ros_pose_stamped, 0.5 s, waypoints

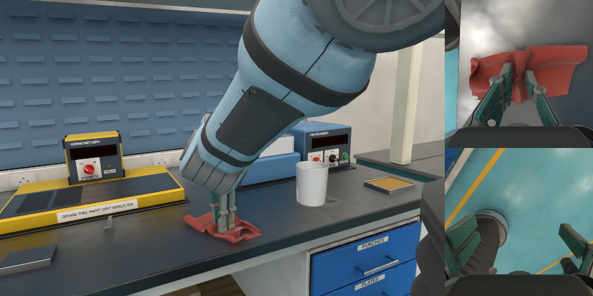R 521 -388 184, 0 0 -100, 0 -100 0, 120. L 415 483 20, 1 0 -100, 44 90 0, 20. Camera -171 233 339, 90 37 -21, 37 -93 -4
right_pose: {position: {x: 0.5208, y: -0.3879, z: 0.1837}, orientation: {x: -1.000, y: 0.000, z: 0.000, w: 0.000}}
right_gripper: {position: 0.1200}
left_pose: {position: {x: 0.4152, y: 0.4834, z: 0.0201}, orientation: {x: 0.224, y: 0.975, z: -0.001, w: 0.003}}
left_gripper: {position: 0.0204}

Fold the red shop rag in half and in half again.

right_pose: {position: {x: 0.5207, y: -0.3873, z: 0.1837}, orientation: {x: -1.000, y: 0.000, z: 0.000, w: 0.000}}
left_pose: {position: {x: 0.4122, y: 0.4849, z: 0.0195}, orientation: {x: 0.227, y: 0.974, z: -0.002, w: -0.002}}
left_gripper: {position: 0.0051}
